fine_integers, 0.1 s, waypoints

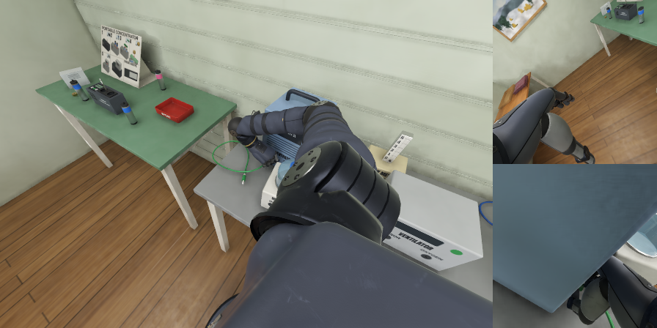R 308 -591 32, -4 -27 -96, -100 5 3, 1, tips 16 35 105, 18 58 108, 6 45 63, -10 43 56, -22 42 51. L 430 222 412, 0 0 -100, -100 0 0, 96, tips 15 12 123, 21 -106 124, 4 -106 125, -13 -107 122, -28 -104 102. Base. Head -58 50. Camera 91 -61 680, 34 -55 -76, -85 -53 0
30804,-59077,3188,20129,-21080,2450,137,1644,3531,10494,1833,5793,10774,644,4543,6258,-1050,4293,5610,-2205,4172,5062,43000,22166,41210,22199,-22198,29,9600,1506,1201,12308,2109,-10569,12422,400,-10624,12529,-1253,-10686,12156,-2814,-10439,10221,0,0,0,-10110,8718

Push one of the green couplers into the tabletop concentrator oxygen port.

30616,-60254,2974,20106,-20978,2460,0,2044,5631,9194,2334,3593,9174,646,4545,6250,-1069,4311,5596,-2121,4161,5074,43040,21810,41327,22214,-22213,-1,9600,1506,1201,12308,2109,-10568,12423,400,-10622,12529,-1253,-10689,12155,-2814,-10439,10221,-4,-1,-3,-10085,8712
